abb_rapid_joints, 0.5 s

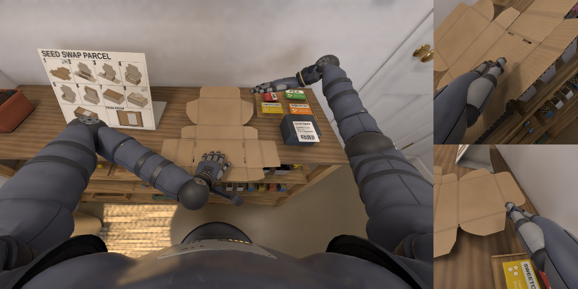R joints 59 31 -35 54 89 -85 -43, 638 -229 909, -21 25 -94, 55 83 10, 26, tips 55 104 74, 26 141 100, 4 150 106, -17 144 98, -40 123 85. L joints 70 21 -113 135 16 -94 105, 335 9 812, 6 -1 -100, -97 25 -6, 29, tips 55 -104 74, 27 -143 97, 4 -153 102, -18 -145 98, -40 -123 85. Torso joints 664. Base. Head 0 56. Camera 121 0 1364, 56 0 -83, 0 -100 0
T_ROB_R: MoveAbsJ [59.4,31.1,-34.6,53.8,89.1,-85.0,-43.1], vmax, fine, tool0;
T_ROB_R: g_MoveTo 26.2;
T_ROB_R: Set_thumb [55.4,104.2,74.2];
T_ROB_R: Set_index [26.1,140.7,100.5];
T_ROB_R: Set_middle [4.3,150.0,106.4];
T_ROB_R: Set_ring [-17.4,144.4,97.8];
T_ROB_R: Set_little [-40.2,122.9,85.1];
T_ROB_L: MoveAbsJ [70.1,21.4,-113.1,134.5,16.4,-93.9,105.5], vmax, fine, tool0;
T_ROB_L: g_MoveTo 29.2;
T_ROB_L: Set_thumb [55.4,-104.2,74.2];
T_ROB_L: Set_index [26.8,-143.4,96.8];
T_ROB_L: Set_middle [4.3,-153.3,102.1];
T_ROB_L: Set_ring [-17.8,-144.7,97.5];
T_ROB_L: Set_little [-39.7,-123.2,84.9];
Set_torso [664.3];
Set_base [0.0,0.0,0.0];
Set_head [0.0,55.9];

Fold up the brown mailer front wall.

T_ROB_R: MoveAbsJ [66.5,20.0,-35.5,27.0,88.8,-84.9,-60.8], vmax, fine, tool0;
T_ROB_R: g_MoveTo 26.3;
T_ROB_R: Set_thumb [55.3,104.3,74.1];
T_ROB_R: Set_index [26.3,143.4,97.0];
T_ROB_R: Set_middle [4.3,153.2,102.1];
T_ROB_L: MoveAbsJ [68.1,19.7,-115.2,133.4,11.5,-95.5,106.9], vmax, fine, tool0;
T_ROB_L: g_MoveTo 28.6;
T_ROB_L: Set_thumb [55.4,-104.3,74.1];
T_ROB_L: Set_index [26.5,-143.5,96.2];
T_ROB_L: Set_middle [4.4,-152.4,102.3];
T_ROB_L: Set_ring [-18.0,-144.3,98.0];
T_ROB_L: Set_little [-39.8,-123.1,84.5];
Set_base [-0.1,0.0,0.0];
